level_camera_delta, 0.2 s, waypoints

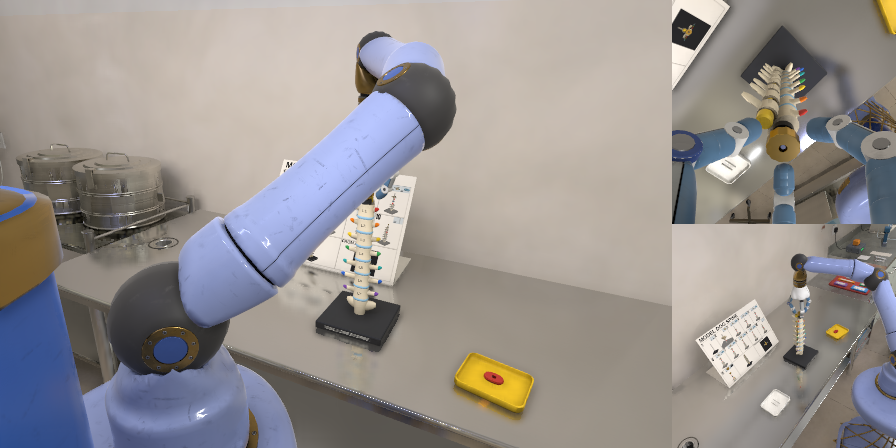R 72 218 792, 0 100 0, -19 0 -98, 41, tips 0 -28 146, 25 14 147, -25 14 147. Base. Camera 525, 1 35 94, 100 -4 0

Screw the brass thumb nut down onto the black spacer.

R500500500500500500497t500502500i498499500m502499500
